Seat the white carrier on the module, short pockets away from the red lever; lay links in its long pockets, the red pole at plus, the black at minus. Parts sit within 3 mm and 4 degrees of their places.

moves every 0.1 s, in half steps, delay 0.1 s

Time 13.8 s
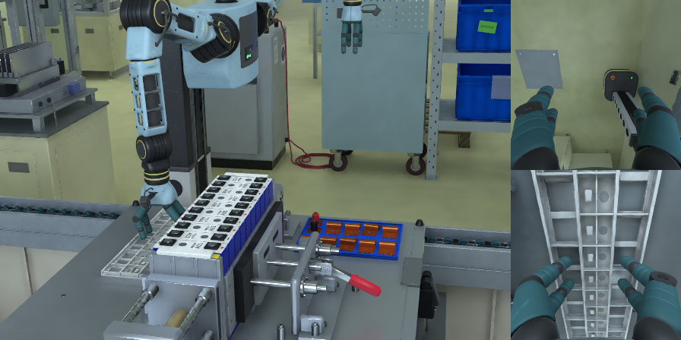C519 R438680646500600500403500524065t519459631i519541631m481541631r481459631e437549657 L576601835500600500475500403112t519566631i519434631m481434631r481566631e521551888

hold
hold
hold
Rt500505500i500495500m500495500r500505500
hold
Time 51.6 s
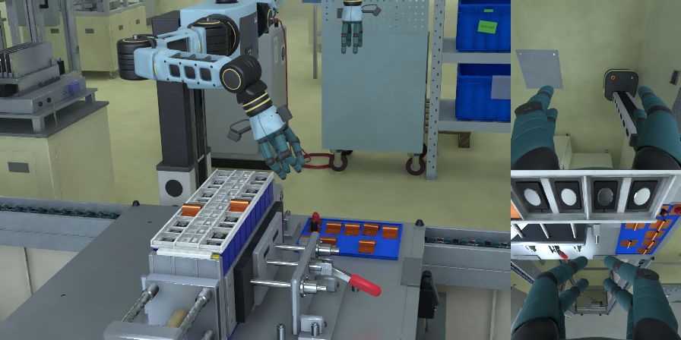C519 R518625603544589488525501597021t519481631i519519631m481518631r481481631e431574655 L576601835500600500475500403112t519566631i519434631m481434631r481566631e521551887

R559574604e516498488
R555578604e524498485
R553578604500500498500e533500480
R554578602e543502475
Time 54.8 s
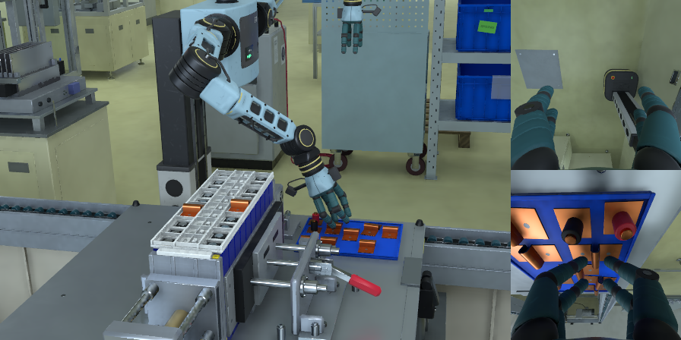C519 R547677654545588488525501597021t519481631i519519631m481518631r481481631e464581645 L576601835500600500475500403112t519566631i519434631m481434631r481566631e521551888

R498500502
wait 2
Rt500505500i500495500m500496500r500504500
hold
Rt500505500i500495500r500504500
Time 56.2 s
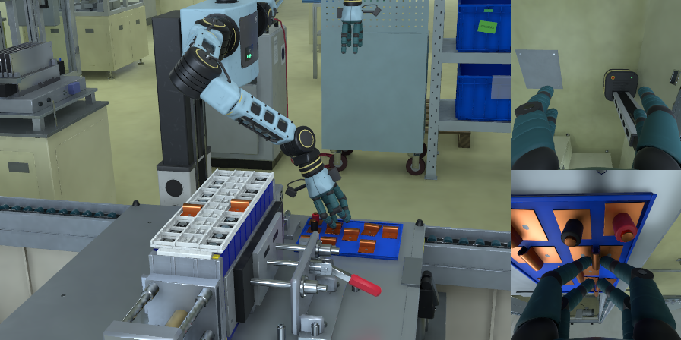C519 R547677654545588488525501597010t519487631i519513631m481509631r481491631e464581645 L576601835500600500475500403112t519566631i519434631m481434631r481566631e521551888

Rt500503499i500495498m500497498r500503498
Rt500506498i500491497m500493496r500507496
Rt500509496i500487494m500489493r500511493
Rt500508497i500488495
Ri500488495r500511495
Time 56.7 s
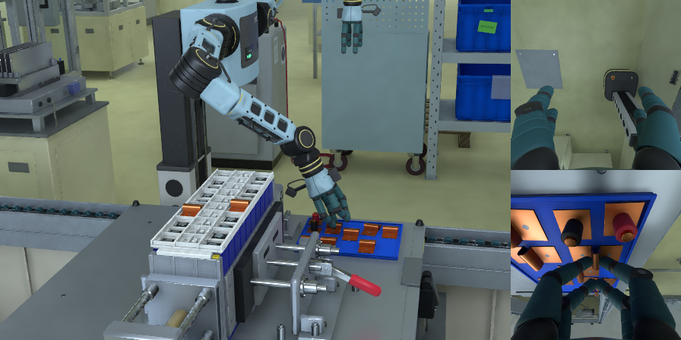C519 R547677654545588488525501597007t519489630i519512630m481506630r481494630e464581645 L576601835500600500475500403112t519566631i519434631m481434631r481566631e521551888

Rm500490495
hold
R498496500
R498492500
R498486502
R498480502
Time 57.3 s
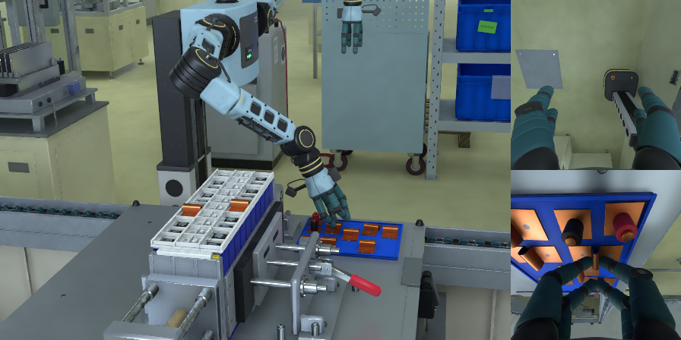C519 R547677654545588488525501597006t519489630i519511630m481506630r481494630e464581645 L576601835500600500475500403112t519566631i519434631m481434631r481566631e521551888

R498464500
R495444495
R486422482
R473408462
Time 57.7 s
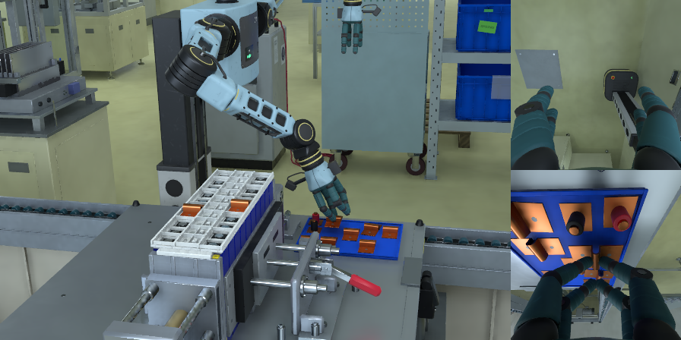C519 R547671654545588488525501597006t519489630i519511630m481506630r481494630e461579645 L576601835500600500475500403112t519566631i519434631m481434631r481566631e521551888

R463400445
R454398434e410482525 Le502498498
R451398429
R451400427
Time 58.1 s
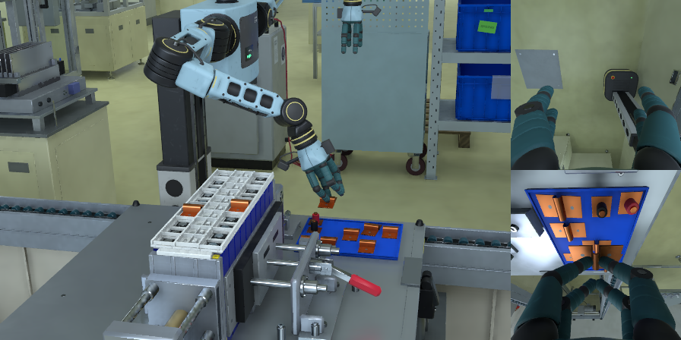C519 R542655645545588487526501597006t519489630i519511630m481506630r481494630e447575648 L576601835500600500475500403112t519566631i519434631m481434631r481566631e521551888

R449400427
R449398425
R445402424
R441408424e459502525
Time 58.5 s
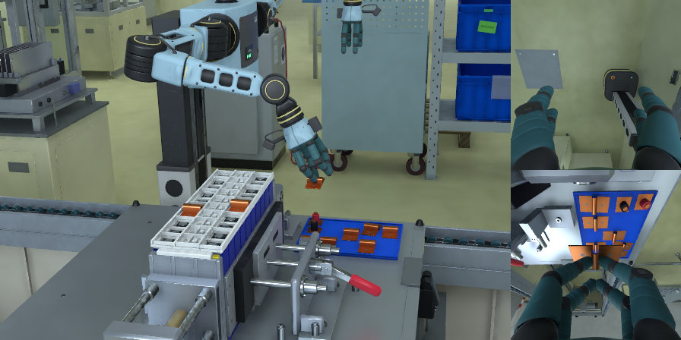C519 R533638633545588488525500597006t519489630i519511630m481506630r481494630e434573653 L576601835500600500475500403112t519566631i519434631m481434631r481566631e521551888

R431418423e460508525
R417432423e464510526
R403450423e462508529
R393470426500500500500e462508531
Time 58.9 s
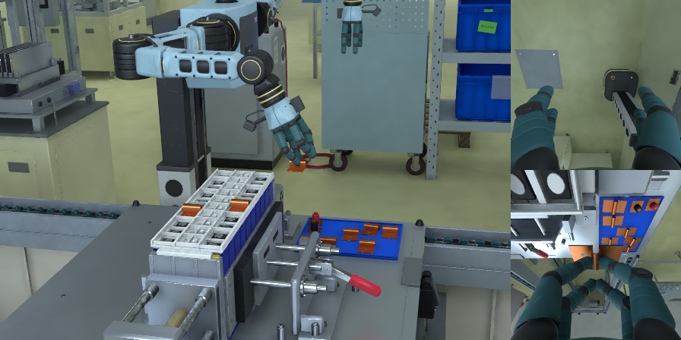C519 R522623619545588488525500597006t519489630i519511630m481506630r481494630e427574658 L576601835500600500475500403112t519566631i519434631m481434631r481566631e521551888

R386484429e464506532
R382492431e468508530
R382496432e475508525
R381500434e479508522
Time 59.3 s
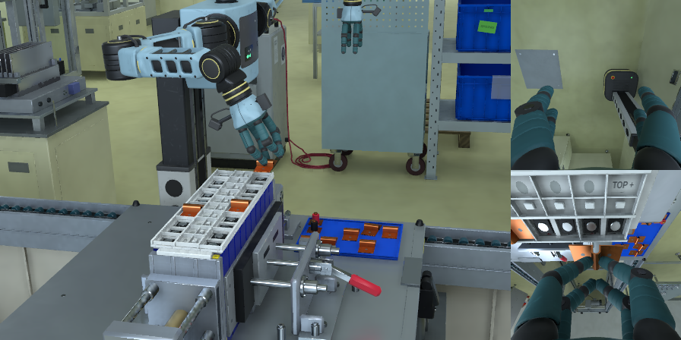C519 R503619607546588488525500597006t519489630i519511630m481506630r481494630e420575663 L576601835500600500475500403112t519566631i519434631m481434631r481566631e521551888

R389502437e488508513
R398502445
R413506453
R430516463
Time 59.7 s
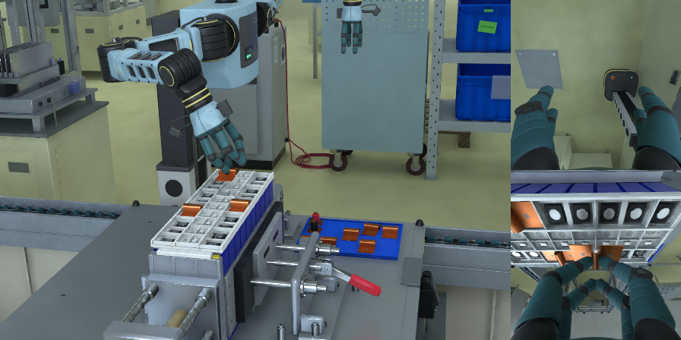C519 R484619595546588488525500597006t519489630i519511630m481506630r481494630e418577666 L576601835500600500475500403112t519566631i519434631m481434631r481566631e521551888

R453522476
R473526489
R488522496
hold
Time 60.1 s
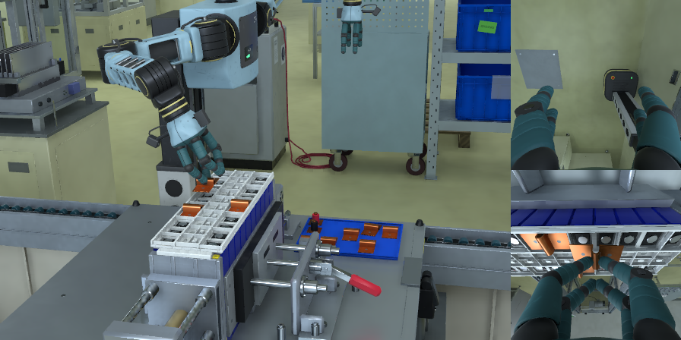C519 R475623590546588488525500597006t519489630i519511630m481506630r481494630e418578666 L576601834500600500475500403112t519566631i519434631m481434631r481566631e521551888

R498504502m500489495
Rt500504499
R500498502t500500502i500501503m500498501r500502501
hold
Rt500502501i500500502m500498501
